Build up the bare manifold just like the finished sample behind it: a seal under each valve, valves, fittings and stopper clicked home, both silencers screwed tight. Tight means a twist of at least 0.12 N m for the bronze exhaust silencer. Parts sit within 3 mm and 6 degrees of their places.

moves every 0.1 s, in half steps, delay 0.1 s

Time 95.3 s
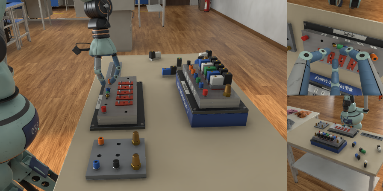C526 R461591469507596473525524594027t500478647i518511647m482511646e410462455

R501512508422444506500
R500514506425450511500
R500522506438462512500
R499528503456478509500
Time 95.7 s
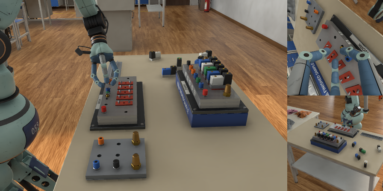C526 R461593469523570432488571569027t500478647i519511647m481511646e420472475

R497520499476490505500
hold
hold
hold
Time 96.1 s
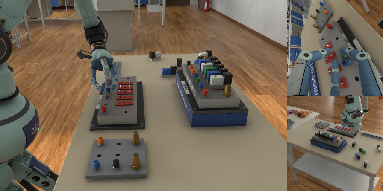C526 R461596469525560424481580557027t500478647i519511647m481511646e425480485

R500512500504506500500
R500522500507514501500
R500526500505510502500
R500526500
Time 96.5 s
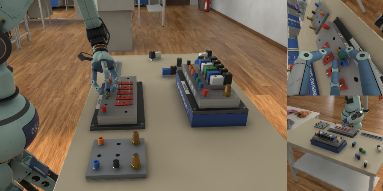C526 R461599469521562425484578560027t500478647i519511647m481511646e427481485

R500516500
hold
hold
Rt500506500i495498500m505498500
R500502500t500510500m509495500
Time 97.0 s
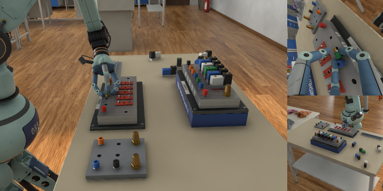C526 R461602469520563425484578561027t500479647i519510647m482510646e429483486

Rt500505500i495497500m504498500
Rt500505500i495497500m504497500
Rt500501499i495498498m503499498
Ri495498497
